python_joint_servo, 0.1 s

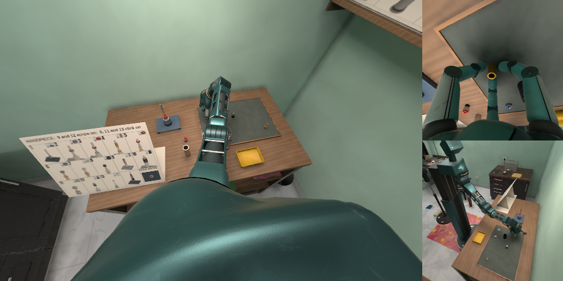R joints 28 53 48 36 -80 123, 634 -215 852, -1 5 -100, -87 -50 -2, 29, tips 0 -23 152, 20 11 153, -20 11 153. Torso joints 614. Base. Camera 98 -25 1493, 48 -19 -86, -36 -93 0
arm.servo_j([0.489, 0.919, 0.838, 0.625, -1.395, 2.147])
arm.gripper.move(0.029)
arm.move_thumb(0.000, -0.023, 0.152)
arm.move_index(0.020, 0.011, 0.153)
arm.move_middle(-0.020, 0.011, 0.153)
torso.move(0.614)
base.move(0.000, 0.000, 0.000)

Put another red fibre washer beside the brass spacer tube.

arm.servo_j([0.475, 0.921, 0.950, 0.612, -1.479, 2.224])
arm.gripper.move(0.033)
arm.move_thumb(0.000, -0.025, 0.152)
arm.move_index(0.021, 0.012, 0.153)
arm.move_middle(-0.022, 0.012, 0.153)
